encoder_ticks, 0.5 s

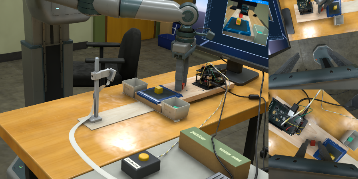R joints 86 -12 -89 31 -94 87 -163, 752 95 44, 0 0 -100, 45 -89 0, 44. L joints 103 45 -77 121 110 -104 80, 480 206 268, 0 0 -100, 0 -100 0, 128. Torso joints 758. Camera 1630 -854 544, -71 59 -38, 62 78 5
3024,1906,1034,2403,980,3039,191,44,3225,2555,1175,3421,3302,864,2957,128,758

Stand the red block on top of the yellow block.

3024,1906,1034,2402,981,3040,190,0,3225,2555,1175,3421,3302,864,2957,128,758
